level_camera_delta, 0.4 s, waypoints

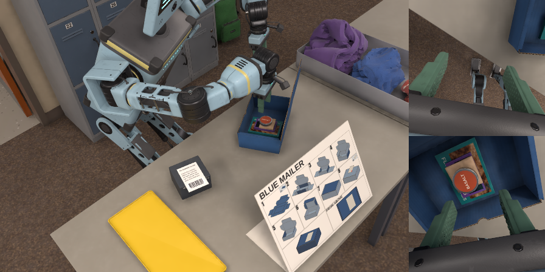R 134 1031 1152, -1 100 1, -48 0 -88, 56. L 142 990 1402, 5 100 -5, -44 -2 -90, 72. Base. Camera 1188, -7 72 70, 100 9 0

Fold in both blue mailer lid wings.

R480450450500547501496 L540480480502442506486 B500500500
